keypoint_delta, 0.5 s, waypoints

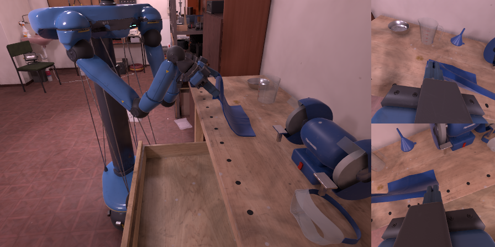R 121 350 850, 73 68 -8, -12 1 -99, 3. L 150 351 1114, 87 48 14, 17 -1 -99, 4. Camera 718, -1 50 86, 100 2 0

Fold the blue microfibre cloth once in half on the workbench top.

R476402442526467496528467505 L470407454517460494521460485
